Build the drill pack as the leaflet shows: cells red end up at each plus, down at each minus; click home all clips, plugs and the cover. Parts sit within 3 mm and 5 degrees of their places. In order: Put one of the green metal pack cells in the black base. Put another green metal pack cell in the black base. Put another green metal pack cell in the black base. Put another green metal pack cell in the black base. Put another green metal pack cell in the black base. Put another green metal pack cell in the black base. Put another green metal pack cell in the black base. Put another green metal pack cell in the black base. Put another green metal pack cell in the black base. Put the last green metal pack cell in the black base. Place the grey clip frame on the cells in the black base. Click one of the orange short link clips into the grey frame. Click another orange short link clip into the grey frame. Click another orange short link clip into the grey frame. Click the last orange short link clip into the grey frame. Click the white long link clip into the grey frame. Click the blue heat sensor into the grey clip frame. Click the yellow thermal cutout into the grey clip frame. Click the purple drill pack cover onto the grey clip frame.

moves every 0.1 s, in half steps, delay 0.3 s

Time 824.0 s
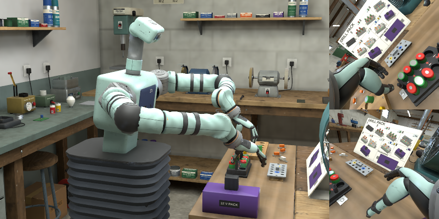C510 R572611604507586550599500485081t513490603i518589604m503590605e474565568 L583613673502600502405502531027t513481604i518441605m503441605e569563752

L522504600499500502500t500503500i500498500m500498500e473490594
L523504598499500504500
L522504593
L518510573
L511518550
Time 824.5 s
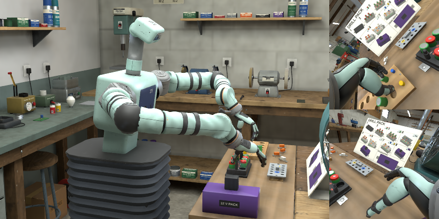C510 R572612604507586550599500485081t513490603i518589604m503590605e474565568 L589615700501600500405501532033t513483604i518438605m503438605e564562780

L506524527
L503526511
L499520504
L497514501
L497510501
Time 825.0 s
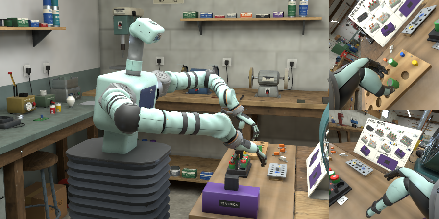C510 R572611604507586550599500485081t513490603i518589604m503590605e474565567 L593620715500600500405500532034t512484604i518437605m503437605e556562795

L497508501
L498504499
hold
hold
hold
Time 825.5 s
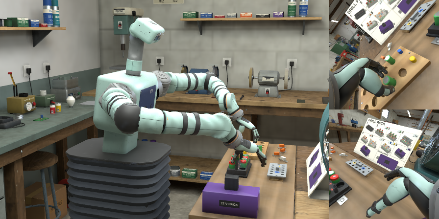C510 R572611604507586550599500485081t513490603i518589604m503590605e474565567 L593624715500600500405500532034t512484604i518437605m503437605e556565795

hold
hold
L498498499
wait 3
Lt500494500i500505500m500504500
hold
Li500506500m500504500
Lt500496500i500506500m500504500
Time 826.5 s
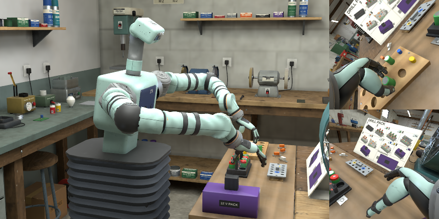C510 R572611604507586550599500485081t513490603i518589604m503590605e474565567 L593625715500600500405500532034t512484604i518437605m503437605e556565794

Lt500496500i500506500m500504500
Lt500496500i500506500m500504500
Lt500496500i500506500m500504500
Lt500501500i499501500m500504500
Lm500505500
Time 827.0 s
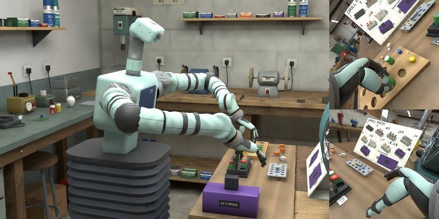C510 R572611604507586550599500485081t513490603i518589604m503590605e474565567 L593625715500600500405500532021t513477604i518445606m503443605e556565794

Lt500495499i499504499m501500500
Lt501489497i500507498m501500499
Lt501488497i500508498
Li500507498m500502499
L497492501
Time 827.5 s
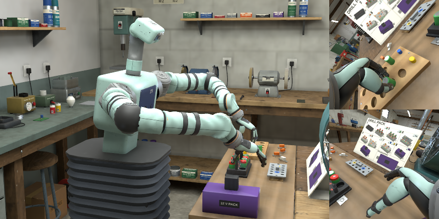C510 R572611604507586550599500485081t513490603i518589604m503590605e474565567 L593624715500600500405500532017t513477605i517449606m503447605e556565794

L497482501m500503499
L497476501
L498474499i499508498
L498462499t501490497i499508497m500503499
L496442499
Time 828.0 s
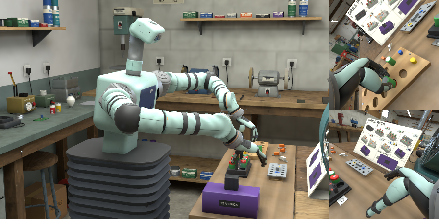C510 R572611604507586550599500485081t513490603i518589604m503590605e474565567 L593622715500600500405500532015t513475604i518449606m504446605e556564795

L492436485t502489497
L484448465
L476468446m500503499
L469484429
L464494419t502488497i499509497
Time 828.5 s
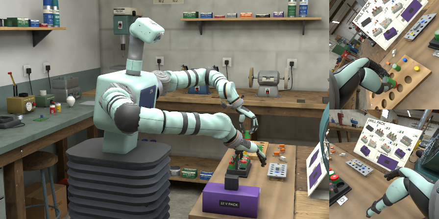C510 R572611604507586550599500485081t513490603i518589604m503590605e474565567 L592610712500600500405500532015t512475604i518449606m503446605e556558794

L464496417t502487497
L464496417501500498500
L464496419i500509497m500504499
L464496419502500501500
L464494417
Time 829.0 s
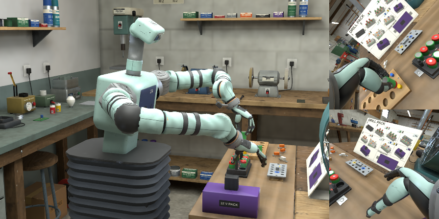C510 R572612604507586550599500485081t513490603i518589604m503590605e474565567 L584607691500600501405500531015t513475604i517449606m503446605e565558776

L464494417
L464494419501500498500
L464494419
L464496419
L470500431
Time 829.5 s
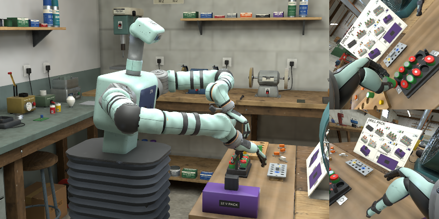C510 R572612604507586550599500485081t513490603i518589604m503590605e474565567 L574607667500600503405499531014t513475605i518449606m503446605e569556749

L480506453
L487516475
L492524491
L496520499
L497508501
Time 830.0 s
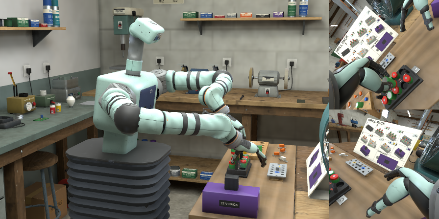C510 R572612604507586550599500485081t513490603i518589604m503590605e474565567 L567608649501600504405499531014t513474605i518450605m503446605e564556728

hold
hold
hold
hold
L501498504
L500496506
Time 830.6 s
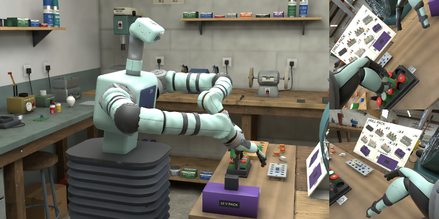C510 R572611604507586550599500485081t513490603i518589604m503590605e474565567 L566612647501600503405500531014t513474605i518450605m503446605e564559726

hold
hold
hold
L496504501499500496500
L496512501498500493500
L495516503
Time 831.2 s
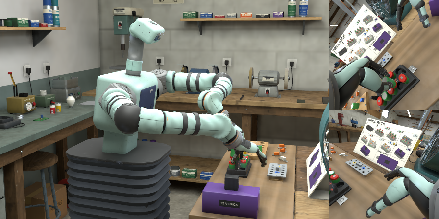C510 R572611604507586550599500485081t513490603i518589604m503590605e474565567 L567612648501600503405500531014t513474605i518450605m503446605e564559726

L497516503
L499518504498500499500
L499518504t500489496m501505497
L499510502
hold
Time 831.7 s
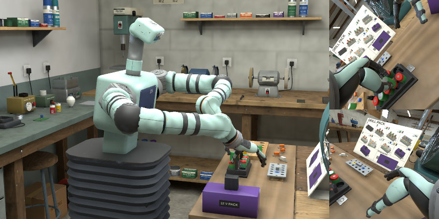C510 R572611604507586550599500485081t513490603i518589604m503590605e474565567 L566617648504600502405503531014t513474605i518450605m503446605e564561725

hold
L497496503
hold
hold
L500498500
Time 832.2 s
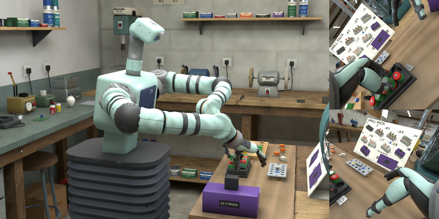C510 R572611604507586550599500485081t513490603i518589604m503590605e474565567 L566619648504600502405503531014t513475604i518451605m504447604e564563726

L500504500
L497506501
L497506503
L499508504
L499508504t502488497m500504499
L499506504
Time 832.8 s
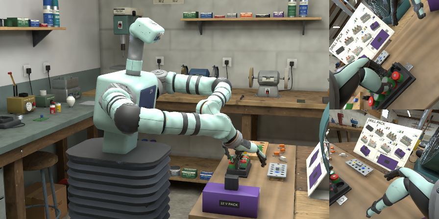C510 R572612604507586550599500485081t513490603i518589604m503590605e474565567 L566620647504600502405503531014t513475604i518451605m504447604e564564725

hold
L497498501
hold
hold
Lt501491498i499506498m500503499
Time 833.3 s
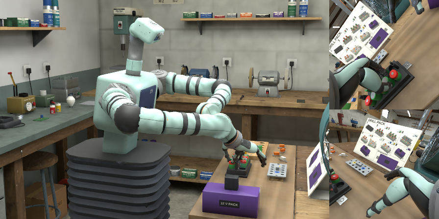C510 R572611604507586550599500485081t513490603i518589604m503590605e474565567 L566623648504600502405503531014t513475604i518451605m503446605e564566725

Lt500497499i500502499m500501499
Lt500501500i500499500m500499500
Lt500501500i500499500m500498500
Lt500502500i500498500m500498500
Lt500502500i500498500m500497500
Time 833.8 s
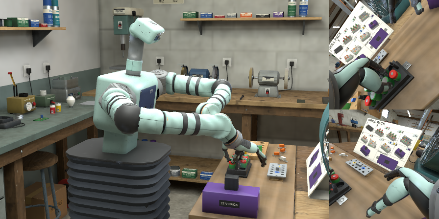C510 R572611604507586550599500485081t513490603i518589604m503590605e474565567 L566623647504600502405503531015t513476604i518450605m503446605e563566725

hold
Lt500501500
L499496504i500499500
L499490504
L499480504
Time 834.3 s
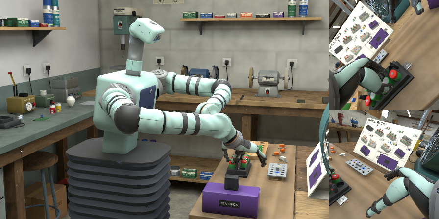C510 R572611604507586550599500485081t513490603i518589604m503590605e474565567 L566623647504600502405503531020t513478604i518448605m503443605e563566725

L497466501m500501500
L497458501i500497500
L497470503
hold
L499496502
